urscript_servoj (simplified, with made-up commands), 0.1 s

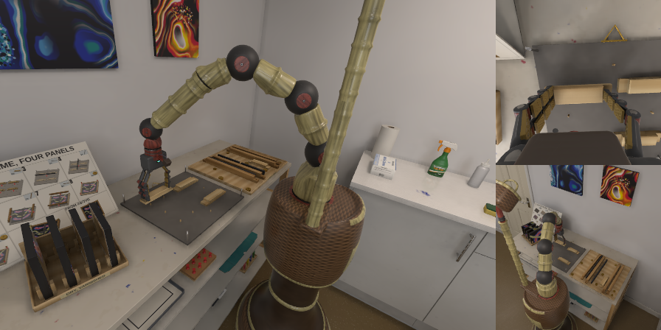R joints -28 31 25 78 0 45 29, 610 307 928, 0 0 -100, -1 -100 0, 101. Torso joints 259. Base. Camera -107 872 1515, 41 -79 -45, -86 -50 10
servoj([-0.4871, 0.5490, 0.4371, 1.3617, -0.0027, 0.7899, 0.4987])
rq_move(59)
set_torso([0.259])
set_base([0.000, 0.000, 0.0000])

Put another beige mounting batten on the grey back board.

rq_move(80)
set_base([0.000, 0.000, -0.0001])
